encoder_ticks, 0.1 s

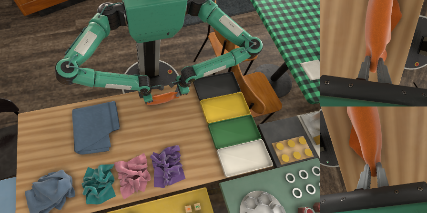R joints 95 39 -115 121 -97 61 -8, 458 -121 86, 0 14 -99, 100 0 0, 13. L joints 82 35 -100 119 -102 69 -5, 456 60 85, -1 -21 -98, -100 0 0, 16. Torso joints 647. Base. Camera 1034 -239 1293, -39 13 -91, 25 97 3
3131,2495,737,3427,944,2747,1956,13,2978,2450,913,3401,888,2830,1989,16,647,0,0,2048

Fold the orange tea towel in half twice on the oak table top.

3121,2485,739,3399,945,2741,1940,9,2971,2449,912,3376,888,2823,1965,11,647,0,0,2048
